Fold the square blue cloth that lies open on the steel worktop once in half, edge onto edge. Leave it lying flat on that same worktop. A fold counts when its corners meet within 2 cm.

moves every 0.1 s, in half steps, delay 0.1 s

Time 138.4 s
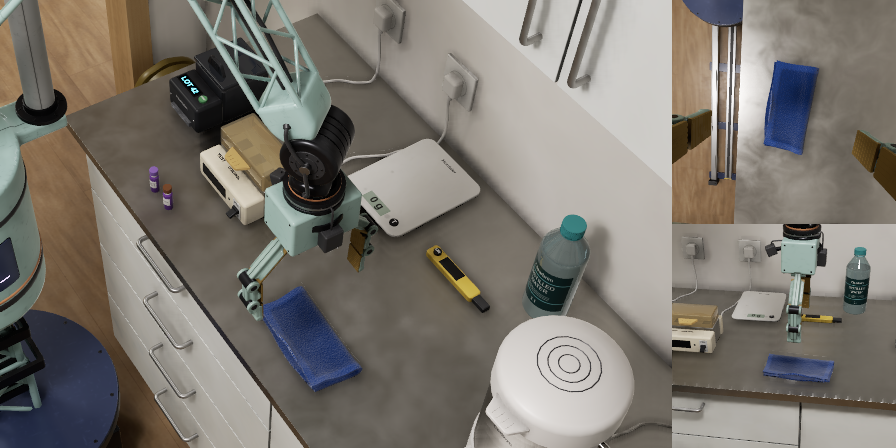C550 R515863516500600500585500553176e451682538

hold
hold
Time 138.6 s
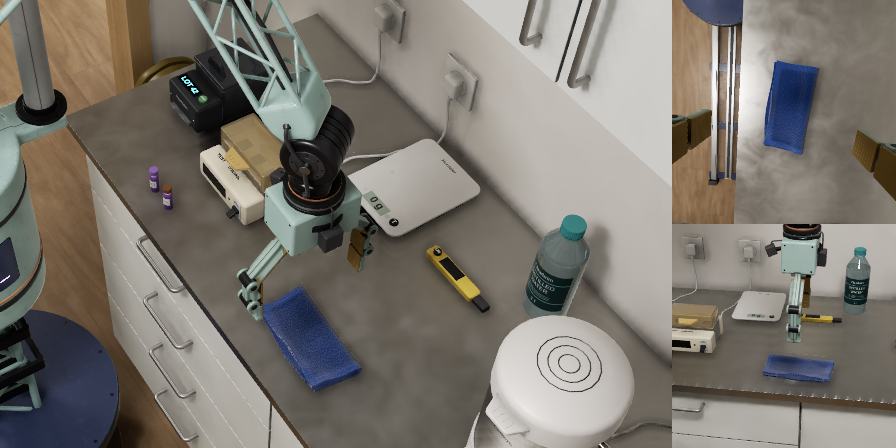C550 R515863516500600500585500553176e451682538

hold
hold
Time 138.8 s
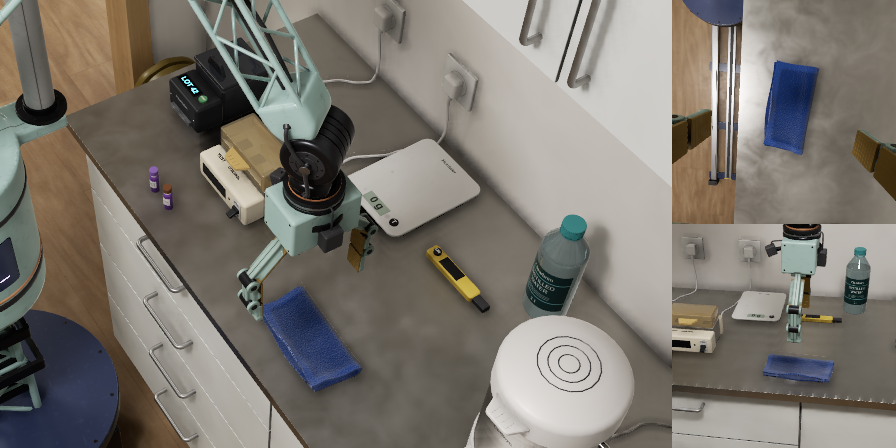C550 R515863516500600500585500553176e451682538

done
